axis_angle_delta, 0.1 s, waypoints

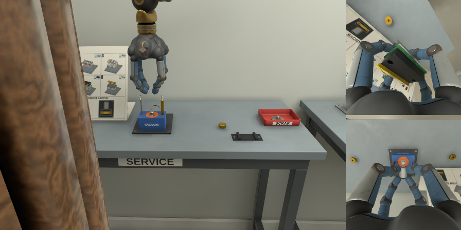R 640 -215 162, 0 0 -100, 80 61 0, 27, tips 0 -24 179, 23 0 178, 0 23 179, -23 0 179. L 710 133 143, 0 0 -100, -99 14 0, 37, tips 0 32 176, 51 1 178, -1 -24 172, -52 1 177. Base. Camera -231 -221 465, 90 -7 -43, -9 -100 -2

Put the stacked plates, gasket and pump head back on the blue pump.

right position: 0.1 0.0 -0.1; rotation: -0.06 -0.17 0.98 0.1; gripper: 2.6; thumb: 0.0 0.0 0.0; index: 0.0 0.1 0.0; middle: 0.0 0.0 0.0; ring: 0.1 -0.1 -0.1
left position: -1.6 0.3 -3.0; rotation: 0.39 0.36 0.85 0.5; gripper: 2.1; thumb: 0.0 -0.6 -0.2; index: -3.1 0.1 -1.4; middle: -0.1 0.2 -0.1; ring: 2.9 0.4 -1.1
base: 0.0 0.0 0.0
